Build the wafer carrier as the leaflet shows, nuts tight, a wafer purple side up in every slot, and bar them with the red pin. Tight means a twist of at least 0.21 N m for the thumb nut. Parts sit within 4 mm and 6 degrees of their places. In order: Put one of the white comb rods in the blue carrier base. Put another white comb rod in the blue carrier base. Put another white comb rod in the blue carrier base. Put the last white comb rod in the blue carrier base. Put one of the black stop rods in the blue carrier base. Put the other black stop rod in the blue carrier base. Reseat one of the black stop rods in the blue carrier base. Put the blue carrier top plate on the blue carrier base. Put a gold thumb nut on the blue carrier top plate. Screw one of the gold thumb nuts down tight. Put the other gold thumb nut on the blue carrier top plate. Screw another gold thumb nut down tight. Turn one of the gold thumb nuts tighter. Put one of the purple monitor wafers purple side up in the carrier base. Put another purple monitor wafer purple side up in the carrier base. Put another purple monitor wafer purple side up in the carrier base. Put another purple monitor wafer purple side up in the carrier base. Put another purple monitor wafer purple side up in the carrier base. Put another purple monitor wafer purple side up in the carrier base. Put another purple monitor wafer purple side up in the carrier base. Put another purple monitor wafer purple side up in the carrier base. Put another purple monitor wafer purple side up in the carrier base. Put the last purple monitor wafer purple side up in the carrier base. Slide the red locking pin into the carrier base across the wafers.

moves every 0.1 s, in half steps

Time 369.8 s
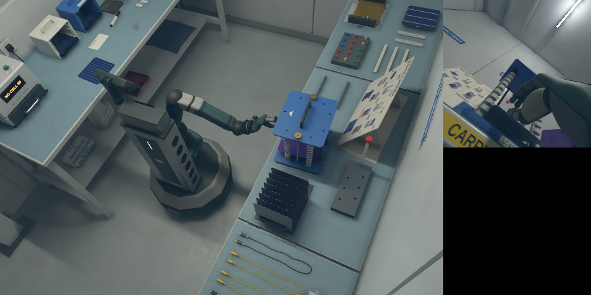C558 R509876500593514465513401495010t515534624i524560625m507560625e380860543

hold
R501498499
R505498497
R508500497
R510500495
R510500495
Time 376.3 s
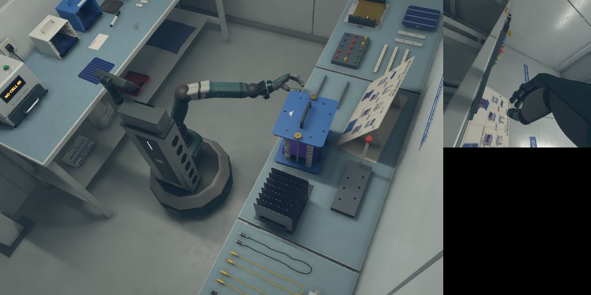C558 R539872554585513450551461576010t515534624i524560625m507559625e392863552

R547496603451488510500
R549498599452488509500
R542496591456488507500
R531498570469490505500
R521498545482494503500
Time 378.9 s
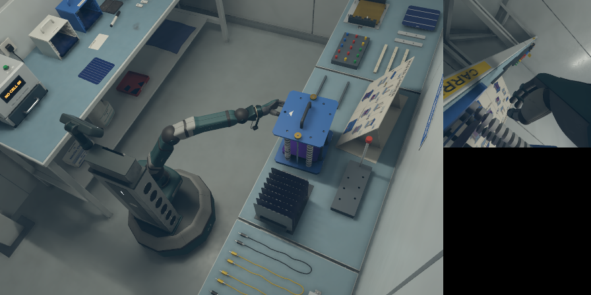C558 R520870511590500456544500590010t515534624i524560625m507559625e374870491

B424500500
B425500499
B428500499
B430500499
B433500500
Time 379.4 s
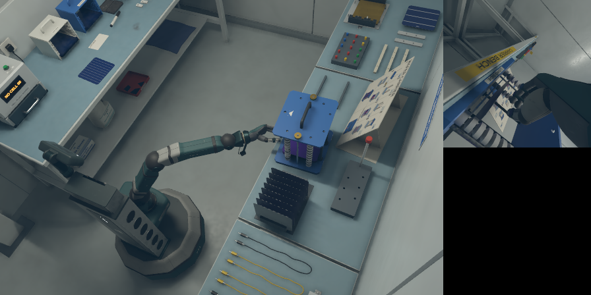C558 R504870476590500456544500590010t515534624i524560625m507559625e358870456

B437500500
B442500500
B447500500
B453500500
B459500499
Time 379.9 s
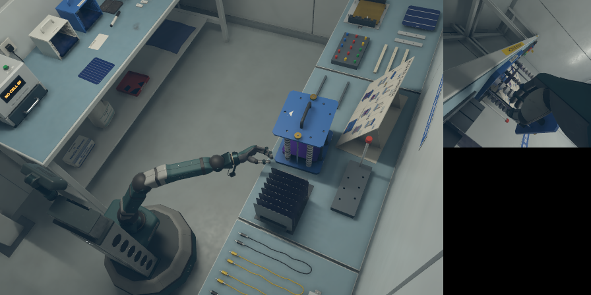C558 R492870449590500456544500590010t515534624i524560625m507559625e345870430

B466500499
B473500500
B480500500
B488500500
hold
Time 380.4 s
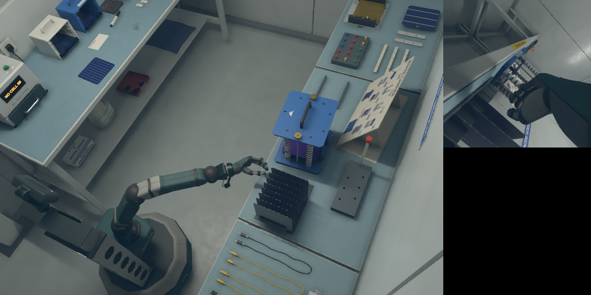C558 R486870437590500456544500590010t515534624i524560625m507559625e340870418

hold
hold
hold
R507500493
R516500485500502500500
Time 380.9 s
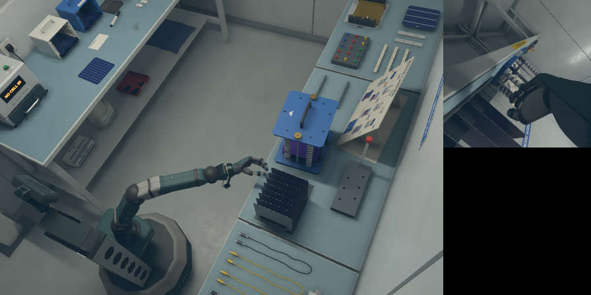C558 R487870437590500456544500590010t515534624i524560625m507559625e340870418

R531500477500504500500
R539498474499504499500
R536500478500504500500
R525500484
R512500492501502499500
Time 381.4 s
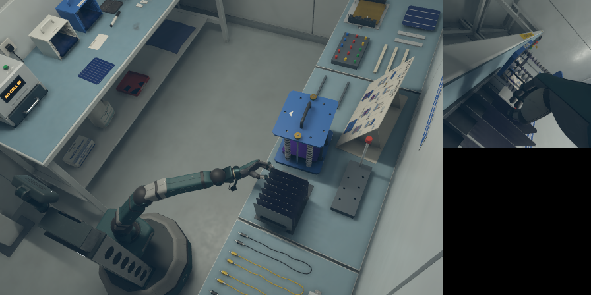C558 R494870431588501453547500588010t515534624i524560625m507559625e348876418

hold
hold
Rt500504500i500495500m500495500
hold
Ri500494500m500495500
